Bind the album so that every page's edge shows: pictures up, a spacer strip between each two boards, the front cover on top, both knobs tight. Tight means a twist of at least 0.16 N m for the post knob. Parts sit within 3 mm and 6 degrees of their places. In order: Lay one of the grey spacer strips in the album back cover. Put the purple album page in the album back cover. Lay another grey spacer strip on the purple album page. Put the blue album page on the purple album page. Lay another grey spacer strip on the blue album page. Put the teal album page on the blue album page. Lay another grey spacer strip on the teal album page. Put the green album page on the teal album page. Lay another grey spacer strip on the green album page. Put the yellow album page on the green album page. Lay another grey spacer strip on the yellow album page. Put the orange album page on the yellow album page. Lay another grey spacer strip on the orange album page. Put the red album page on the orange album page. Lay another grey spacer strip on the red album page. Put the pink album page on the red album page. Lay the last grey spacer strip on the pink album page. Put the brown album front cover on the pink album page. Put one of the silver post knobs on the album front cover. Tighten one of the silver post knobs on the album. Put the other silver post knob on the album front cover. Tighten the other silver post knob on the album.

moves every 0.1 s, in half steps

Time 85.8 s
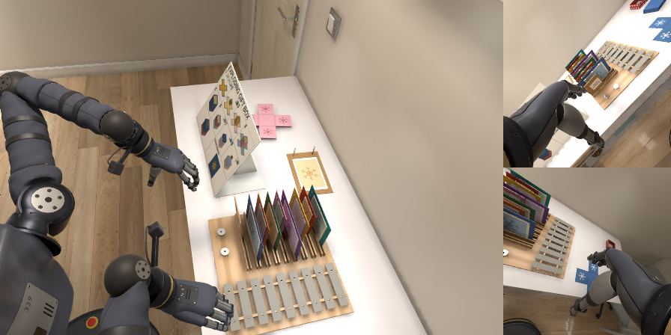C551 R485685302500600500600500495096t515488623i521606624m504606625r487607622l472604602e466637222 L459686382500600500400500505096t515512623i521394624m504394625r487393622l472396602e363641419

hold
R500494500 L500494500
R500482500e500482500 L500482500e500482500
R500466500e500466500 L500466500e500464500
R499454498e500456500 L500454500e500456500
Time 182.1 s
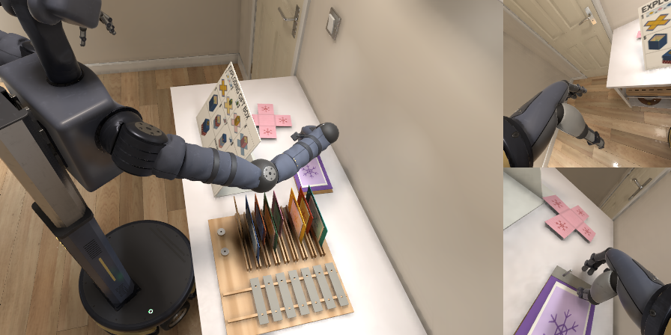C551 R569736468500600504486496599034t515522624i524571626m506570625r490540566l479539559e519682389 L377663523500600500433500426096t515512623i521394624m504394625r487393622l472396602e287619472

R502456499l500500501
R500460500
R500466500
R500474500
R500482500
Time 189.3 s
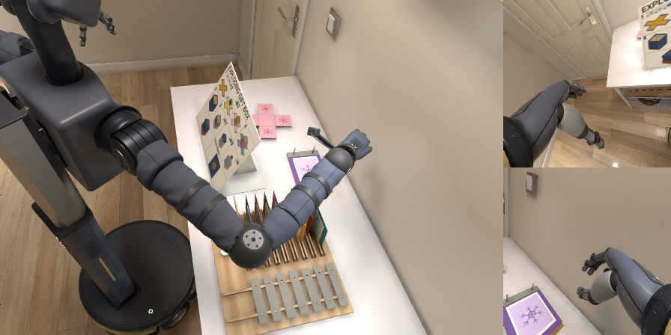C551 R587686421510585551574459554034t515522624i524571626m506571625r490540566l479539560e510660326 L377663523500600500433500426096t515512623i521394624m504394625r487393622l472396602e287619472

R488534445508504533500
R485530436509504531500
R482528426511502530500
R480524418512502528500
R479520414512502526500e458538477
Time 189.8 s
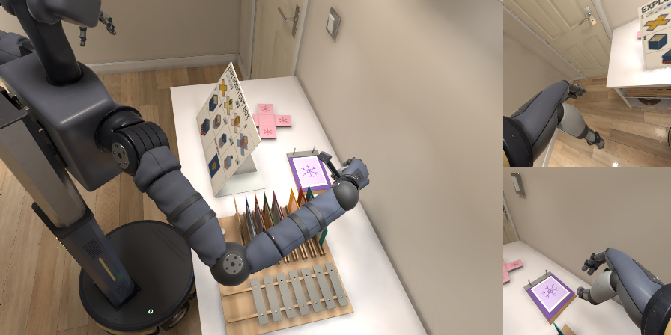C551 R581693402489579560584476548034t515522624i524571626m506571625r490540566l479539560e500674322 L377663523500600500433500426096t515512623i521394624m504394625r487393622l472396602e287619472

R475516409511502522500e457528475
R473510408512502519500e453524474
R470506407513502515500e453518476
R468502407512502513500
R468498412512502511500e456510478
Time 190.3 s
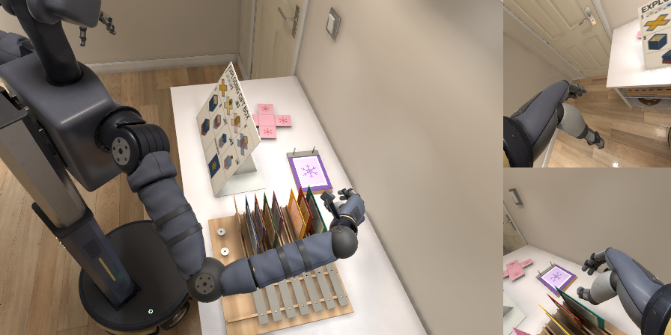C551 R573695377479569569589483543034t515522624i524571626m506571625r490540566l479539560e488681315 L377663523500600500433500426096t515512623i521394624m504394625r487393622l472396602e287619472

R469496415509502508500
R468492420508502506500e462502478
R468488428507502504500
R471488436507502502500e468498484
R475488445
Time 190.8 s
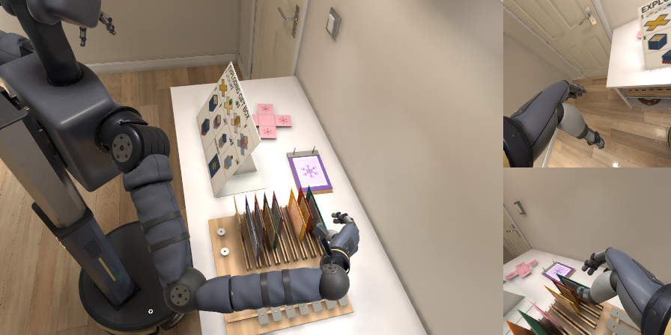C551 R564692357479563574590484540034t515522624i524571626m506571625r490540566l479539560e477682310 L377663523500600500433500426096t515512623i521394624m504394625r487393622l472396602e287619472

R478490454504500501500
R481492464e480498489
R486494473502502501500
R490494482
hold
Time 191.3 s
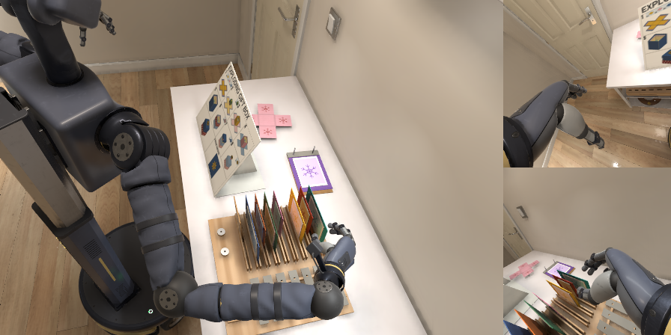C551 R560690350479561576591483538034t515522624i524571626m506571625r490540566l479539560e472682307 L377663523500600500433500426096t515512623i521394624m504394625r487393622l472396602e287619472

hold
hold
R498502499502500499500
R490506495504500501500
R481512491509500503500
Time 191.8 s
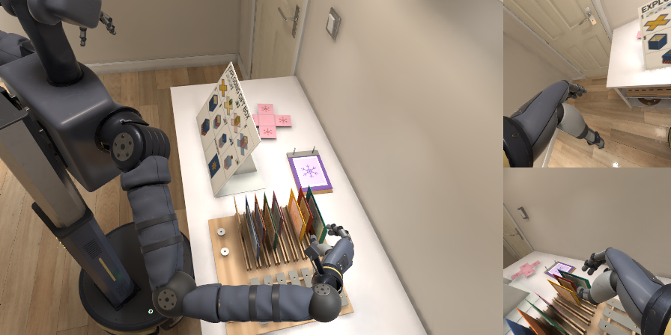C551 R559691349479560577591483538034t515522624i524571626m506571625r490540566l479539560e471683308 L377663523500600500433500426096t515512623i521394624m504394625r487393622l472396602e287619472

R474516489512502507500
R464522486517504509500
R455528482522504512500
R446534479525504513500e450530508
R443536475527504513500
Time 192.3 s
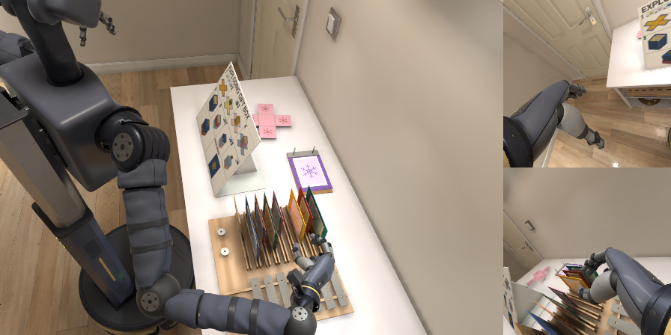C551 R547697345477542588594485532034t515522624i524571626m506571625r490540566l479539560e461690309 L377663523500600500433500426096t515512623i521394624m504394625r487393622l472396602e287619472

R441538476529504514500
R444540479529504514500
R444540479527504515500
R444540479527504515500
R444546485527504513500
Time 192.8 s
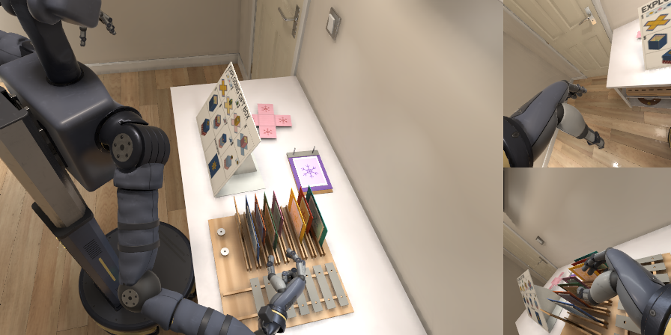C551 R532707339477514596597490524034t515522624i524571626m506571625r490540566l479539560e448699315 L377663523500600500433500426096t515512623i521394624m504394625r487393622l472396602e287619472

R447552497524502512500
R457556511519502509500e469524524
R470554519512502507500
R482548522
R488542522502500501500
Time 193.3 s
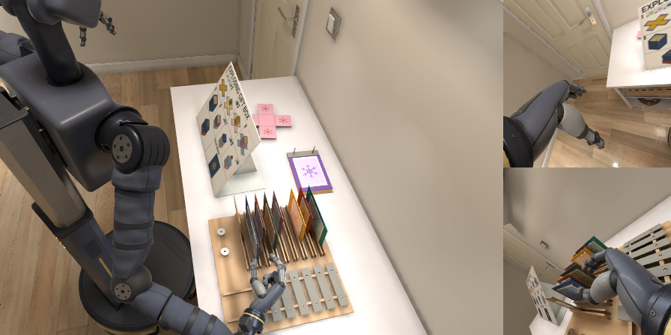C551 R523720343479500598597493521034t515522624i524571626m506571625r490540566l479539560e440705321 L377663523500600500433500426096t515512623i521394624m504394625r487393622l472396602e287619472

R492530517
R495518510
R499508504
hold
R500500500
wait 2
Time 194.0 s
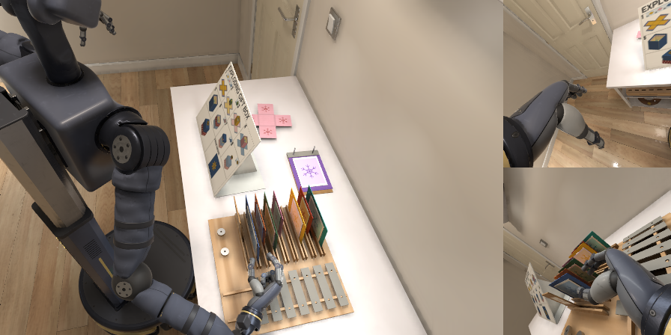C551 R522724345479500598597493521034t515522624i524571626m506571625r490540566l479539560e440707324 L377663523500600500433500426096t515512623i521394624m504394625r487393622l472396602e287619472

R499500504
R498500509
R497500518
R495500525
R493500527
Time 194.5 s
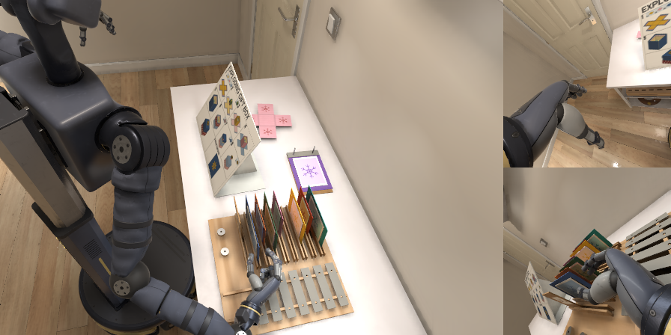C551 R521724349478500598597493521034t515522624i524571626m506571625r490540566l479539560e438708325 L377663523500600500433500426096t515512623i521394624m504394625r487393622l472396602e287619472

R493498525
R493498525
R495498525
R497500520
R498500513
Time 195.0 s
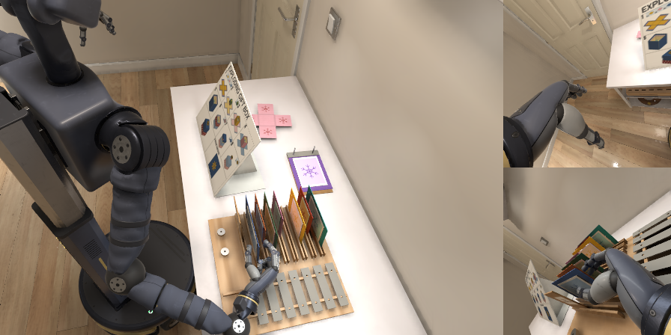C551 R520724355479500598597493521034t515522624i524571626m506571625r490540566l479539560e435709328 L377663523500600500433500426096t515512623i521394624m504394625r487393622l472396602e287619472

R498500507
hold
hold
Rt500505500i500494500m500496500
Rm500495500
Rt500505500i500493500m500495500
